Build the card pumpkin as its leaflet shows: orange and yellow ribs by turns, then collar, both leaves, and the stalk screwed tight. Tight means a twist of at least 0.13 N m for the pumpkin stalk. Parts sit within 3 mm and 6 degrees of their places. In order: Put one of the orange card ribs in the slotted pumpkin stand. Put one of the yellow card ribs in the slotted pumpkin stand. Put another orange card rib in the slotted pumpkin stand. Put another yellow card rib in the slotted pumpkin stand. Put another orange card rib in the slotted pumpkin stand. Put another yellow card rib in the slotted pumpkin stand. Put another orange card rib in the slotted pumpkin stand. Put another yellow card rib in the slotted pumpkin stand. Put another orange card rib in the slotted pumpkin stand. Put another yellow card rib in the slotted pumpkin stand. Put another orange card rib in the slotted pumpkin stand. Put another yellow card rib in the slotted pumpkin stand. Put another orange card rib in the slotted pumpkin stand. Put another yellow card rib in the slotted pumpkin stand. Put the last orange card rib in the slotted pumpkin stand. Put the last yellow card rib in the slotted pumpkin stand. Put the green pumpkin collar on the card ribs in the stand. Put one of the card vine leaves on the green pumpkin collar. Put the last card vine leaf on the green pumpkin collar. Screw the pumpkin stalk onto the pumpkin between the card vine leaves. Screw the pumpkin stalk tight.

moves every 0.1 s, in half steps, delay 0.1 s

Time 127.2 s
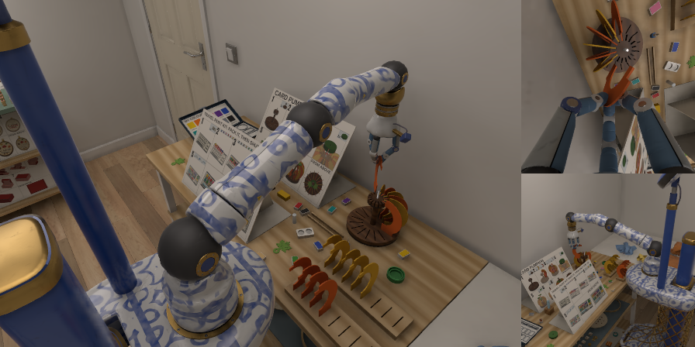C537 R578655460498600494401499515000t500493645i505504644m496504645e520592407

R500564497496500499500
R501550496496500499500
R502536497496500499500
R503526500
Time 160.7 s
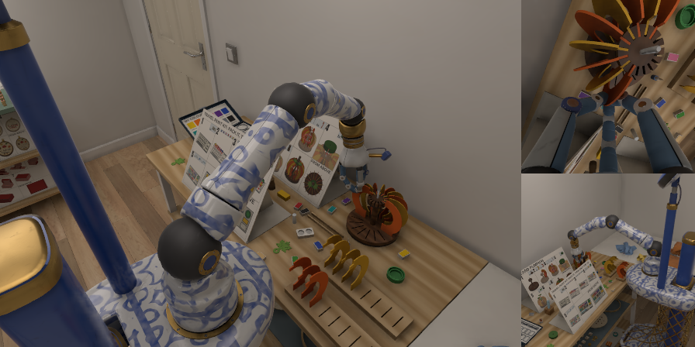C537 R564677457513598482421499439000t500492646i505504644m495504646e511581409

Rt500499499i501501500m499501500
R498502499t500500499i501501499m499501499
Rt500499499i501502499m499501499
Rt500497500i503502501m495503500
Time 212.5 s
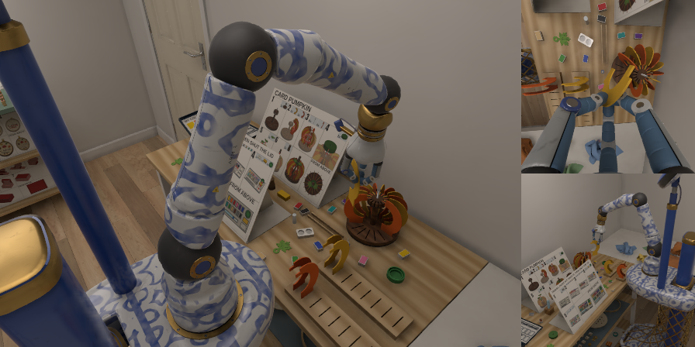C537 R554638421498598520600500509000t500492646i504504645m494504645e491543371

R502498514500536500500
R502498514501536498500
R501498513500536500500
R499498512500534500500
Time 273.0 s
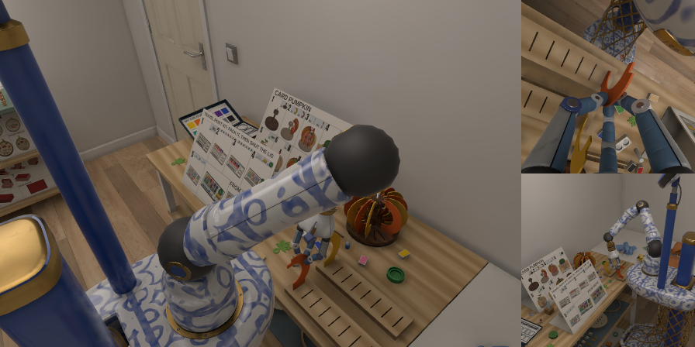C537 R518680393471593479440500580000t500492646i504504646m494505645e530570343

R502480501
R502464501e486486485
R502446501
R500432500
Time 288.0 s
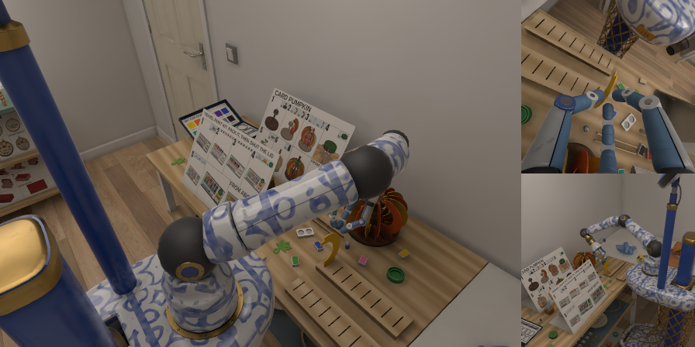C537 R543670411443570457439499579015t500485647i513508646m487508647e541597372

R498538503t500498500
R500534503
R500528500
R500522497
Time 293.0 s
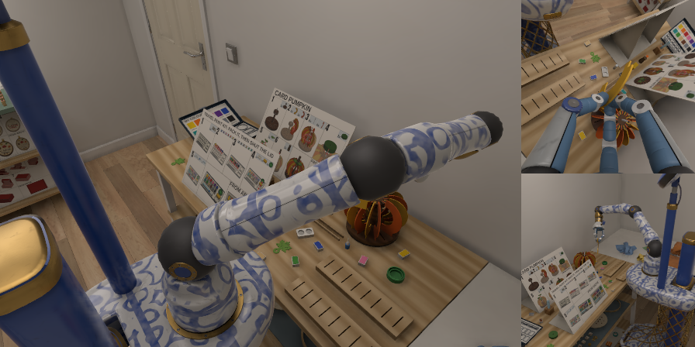C537 R564639416436570531543500590000t500493646i501505644m497505645e537581353

R522498501500536500500
R520498502500534500500e489484467
R520498502500534500500e488484469
R522494501500536500500e483478473
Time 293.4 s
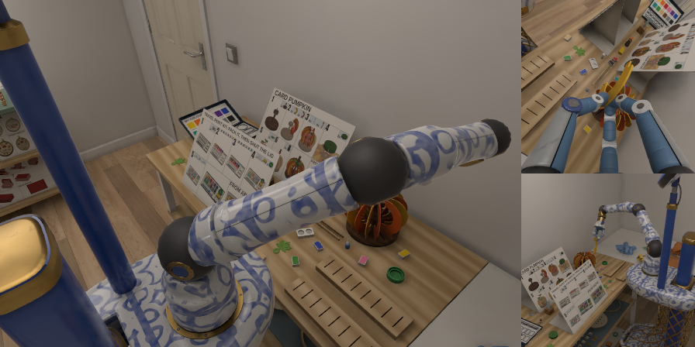C537 R569639417447570547566500575000t500493646i501505644m497505645e535577347

R522494501501536498500e482476474
R523498502500534497500e482478477
R522500504500534500500
R521498505500534500500
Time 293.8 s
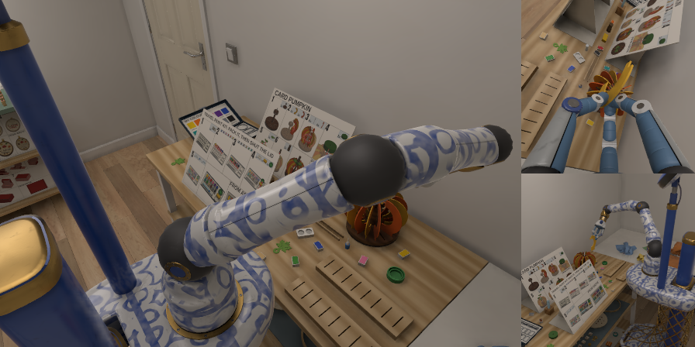C537 R574638418461571559583500555000t500493646i501505644m497505645e531573342

R521502505500536500500
R521506505501536498500
R518526506500530497500
R513558502498522499500
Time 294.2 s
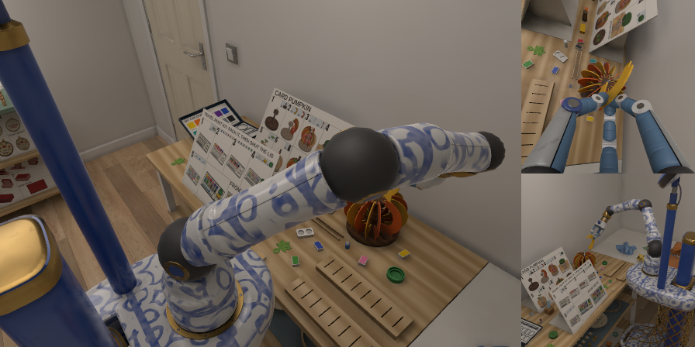C537 R579639419478571567595499532000t500493646i501505644m497505645e528568339

R509582501500512500500
R504590501
R500590500
R499582502501502498500
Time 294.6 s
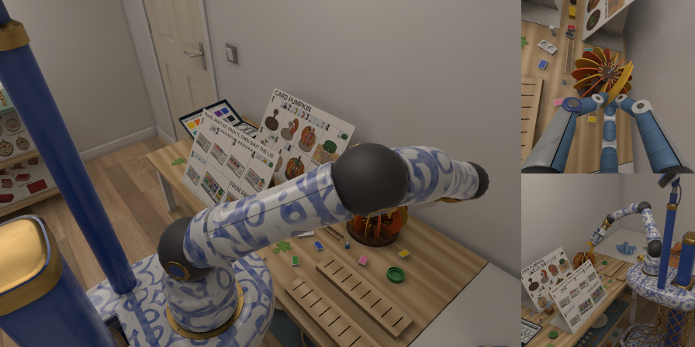C537 R581657420483571568597500524000t500493646i501505644m497505645e531574338

R498570503503502500500
R496558502504500501500
R497544500
R499530502503500500500
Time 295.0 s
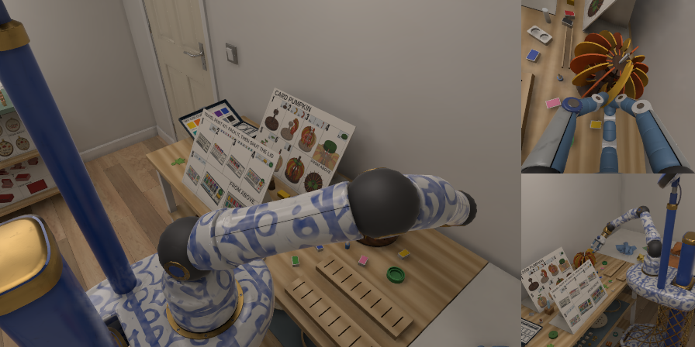C537 R581672420483569570597499524000t500493646i501505644m497505645e537583337

R499516502
R500506500
hold
hold
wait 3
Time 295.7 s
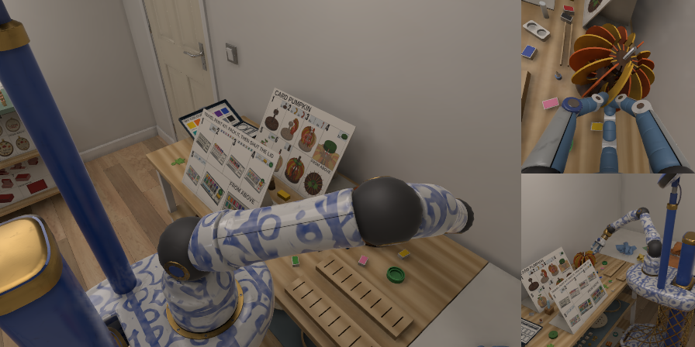C537 R581675421483568571597499524000t500493646i501505644m497505645e538587336

hold
R500504500497494498500
R500506500494488495500
R500504500494490498500
hold
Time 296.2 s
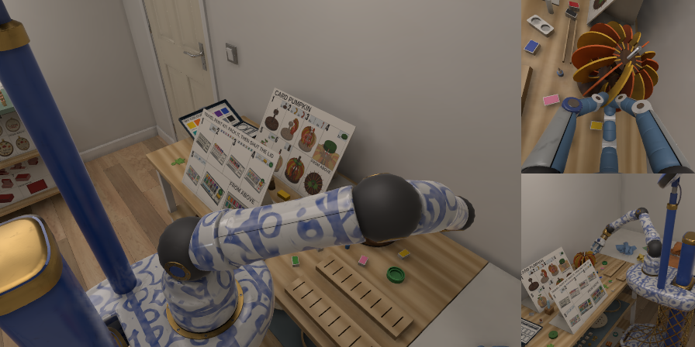C537 R581676421481571568596498529000t500493646i501505644m497505645e538587338

hold
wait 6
R503502500
hold
R501504498
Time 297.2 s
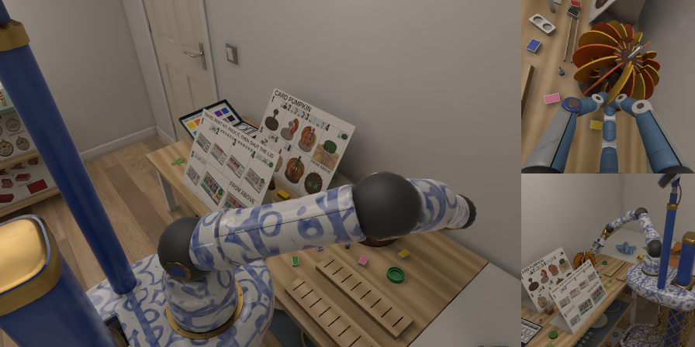C537 R581677420480571567595499530000t500493646i501505644m497505645e539587339

R498506499
R500506500
R500506500
R500504500
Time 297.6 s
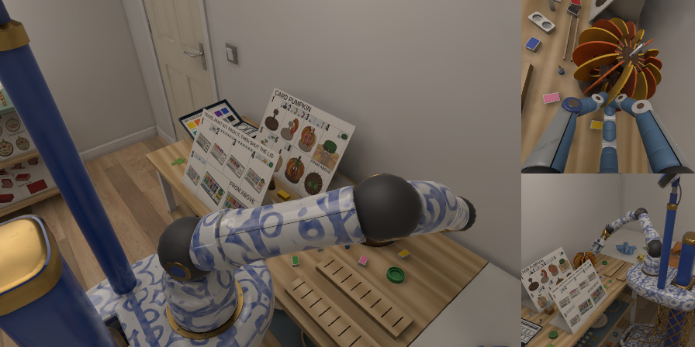C537 R581678420480571567595498530000t500493646i501505644m497505645e539588339

R500502500
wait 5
Rt500516491i484488487m517488486
R502500501t500499500i499500500m501500500
R503500500i501500500m499500500
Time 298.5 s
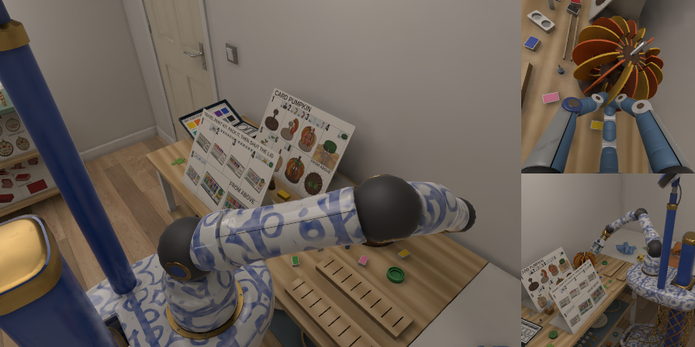C537 R581678420480571567595499530000t500493646i501505644m497505645e539588339

Rt500499500i502501500m498501500
Rt500499499i500500499m502500498
Rt500498499i501501499m502501498
Rt500495499i505501500m497502499
Rt500495500i507501501m496501500
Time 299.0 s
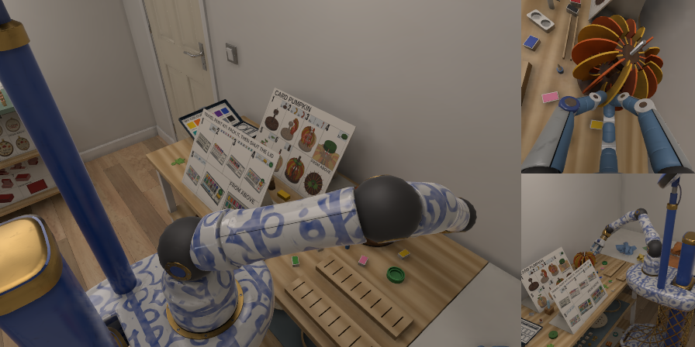C537 R581679420480571567595499530004t500489646i504507645m492507647e539589339

hold
Rt500499501i505501502m497500501
hold
Ri502500501
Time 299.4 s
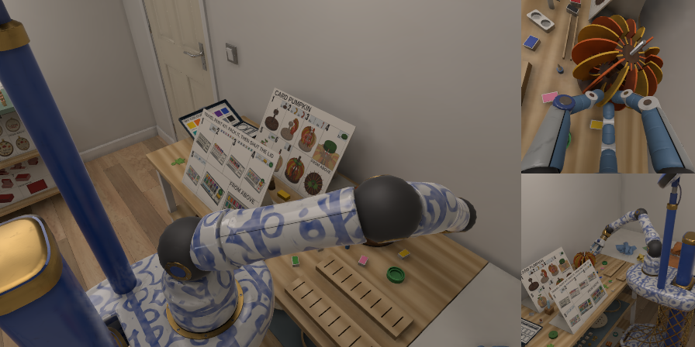C537 R581679420480571567595499530013t500484647i512508646m488508646e539588339

R502498501m499500500
hold
R501500498
R501500498
hold
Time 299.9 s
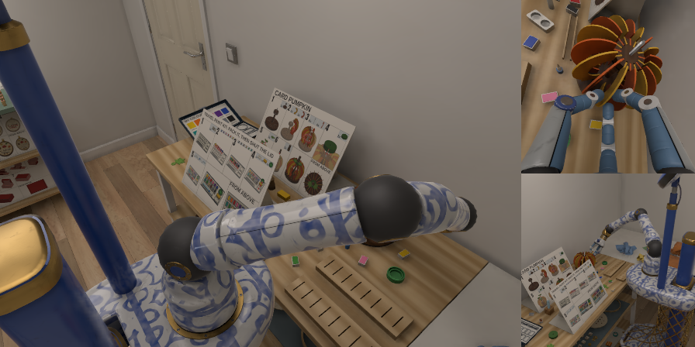C537 R582678420480571567595499530014t500485647i513508646m487508647e539589339

hold
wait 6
R500496497
R499492494
R501480488
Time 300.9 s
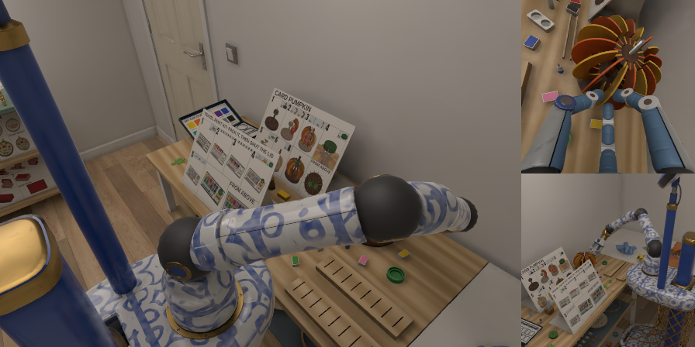C537 R582678420480571567595499530014t500485647i513507646m487508647e539588339

R502468480
R500454473498498499500
R494440471497494498500
R479430485490486493500
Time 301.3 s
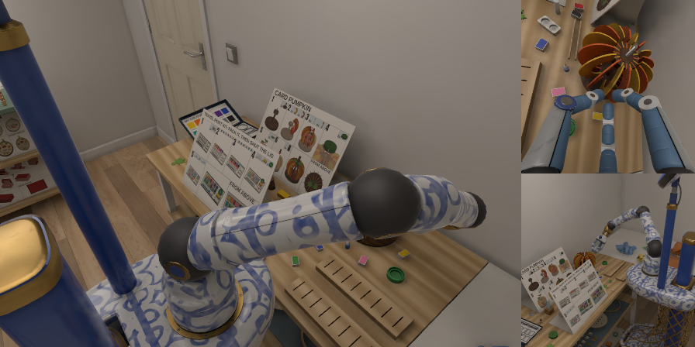C537 R582670415480572566595498531014t500485647i513507646m487508647e537583337

R463428503484478491500e468436521
R455428514480476490500e465438531
R451430516480474490500e460438538
R449430520480474490500
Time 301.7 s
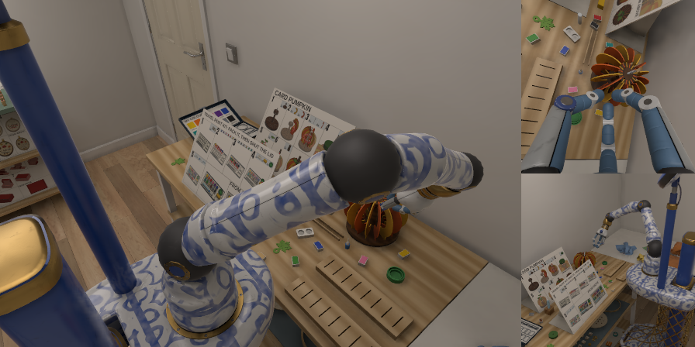C537 R574654415477581554589495545014t500485647i513508646m487508647e529570340

R448432521480474490500
R446436523480474490500
R442442525480474490500
R433450531481474489500
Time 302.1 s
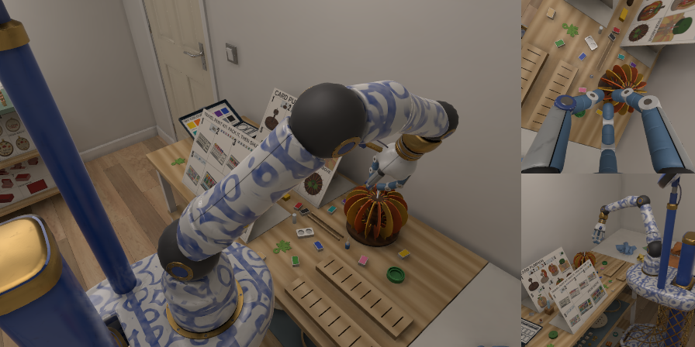C537 R562640419475590537578496562014t500485647i513507646m487508647e519557348

R424456534482476487500
R420466536485478487500
R417474539489478487500
R418478542489480487500
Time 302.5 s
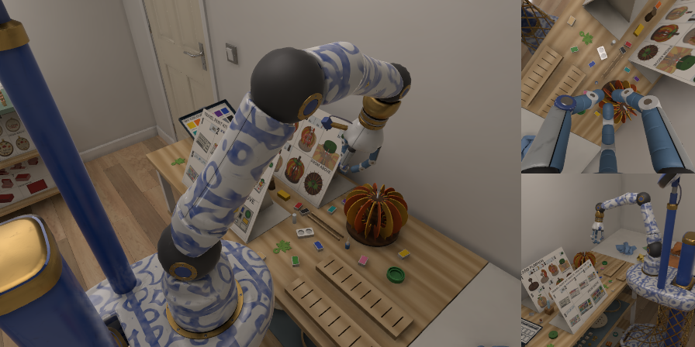C537 R545631426480596521566497575014t500485647i513507646m487508647e507548356

R418480542489482487500
R416482541489480487500
R417482539489480487500
R419482540489482487500e470492521
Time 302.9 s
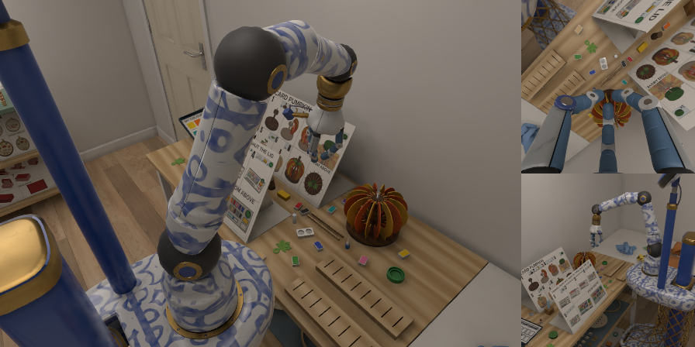C537 R527627435488599511554497584014t500485647i513507646m487508647e495542362

R422482540491482489500
R433486535491484491500
R445490529493488493500
R460492525495490494500
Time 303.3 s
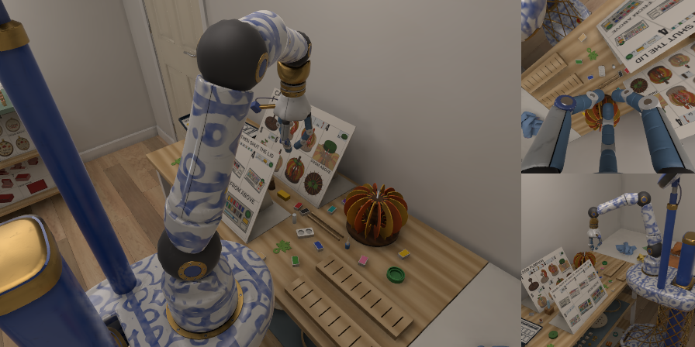C537 R511624443496600503542499591014t500485647i513507646m487508647e489541366

R469494519496492495500
R483498510
hold
hold
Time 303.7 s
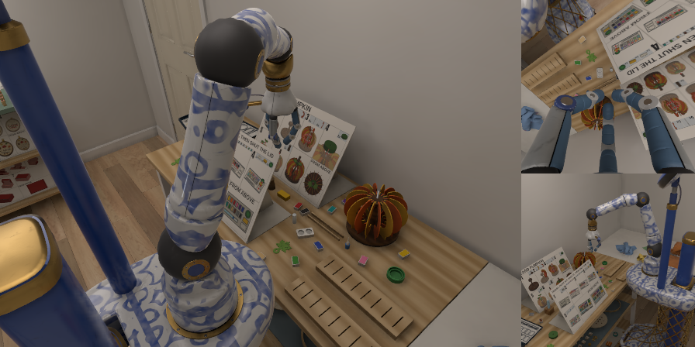C537 R506623446499600500538500592014t500485647i513507646m487508647e487541369

hold
hold
R500498500 B500505500
B500512500
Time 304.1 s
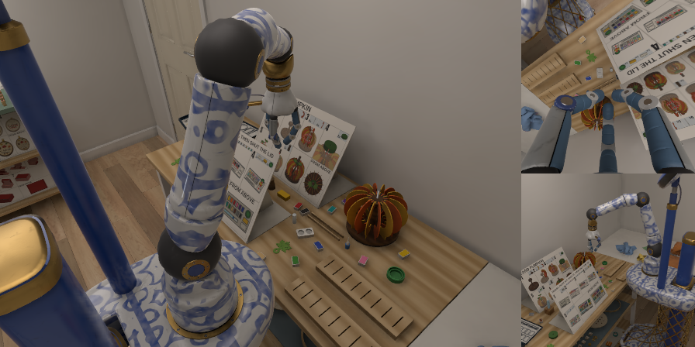C537 R506623446499600501538500592014t500485647i513507646m487508647e487541369

B500520500
B500527501
B499534501
B499539501
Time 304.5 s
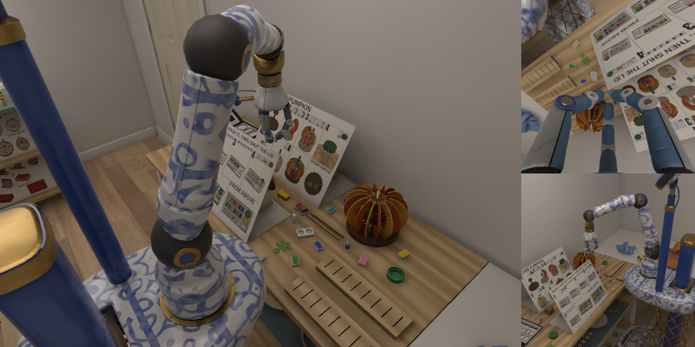C537 R500623454499600501538500592014t500485647i513507646m487508647e482541376

B499543501
B499546500
B499546500
B499545501
